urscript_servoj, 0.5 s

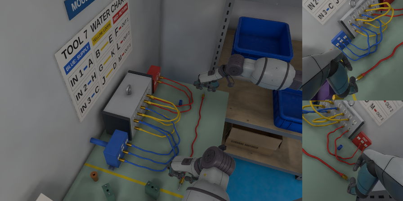R joints -5 52 4 106 43 -54 -4, 536 -528 54, 4 -18 -98, 97 24 0, 13, tips 24 35 133, 26 82 135, 9 55 93. L joints 36 33 -73 128 2 -103 77, 409 24 55, -5 10 -99, -99 -9 4, 12, tips 24 -35 134, 26 -81 135, 8 -54 93. Torso joints 570. Base. Camera 299 428 961, 37 -58 -73, -85 -53 0
servoj([-0.0851, 0.9062, 0.0618, 1.8544, 0.7558, -0.9441, -0.0776]) # right
rq_move(227) # right
set_thumb([0.024, 0.035, 0.133]) # right
set_index([0.026, 0.082, 0.135]) # right
set_middle([0.009, 0.055, 0.093]) # right
servoj([0.6268, 0.5695, -1.2817, 2.2325, 0.0436, -1.7983, 1.3416]) # left
rq_move(229) # left
set_thumb([0.024, -0.035, 0.134]) # left
set_index([0.026, -0.081, 0.135]) # left
set_middle([0.008, -0.054, 0.093]) # left
set_torso([0.570])
set_base([0.000, 0.000, 0.0000])

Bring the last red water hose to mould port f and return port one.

servoj([-0.0556, 0.8871, 0.0175, 1.7179, 0.9852, -0.8719, -0.2150]) # right
rq_move(228) # right
set_thumb([0.024, 0.034, 0.133]) # right
set_index([0.026, 0.082, 0.136]) # right
set_middle([0.009, 0.054, 0.092]) # right
servoj([0.5638, 0.5850, -1.3162, 2.1714, -0.0643, -1.6506, 1.4519]) # left
set_index([0.025, -0.081, 0.135]) # left
set_middle([0.008, -0.054, 0.092]) # left
set_base([0.000, 0.000, 0.0001])
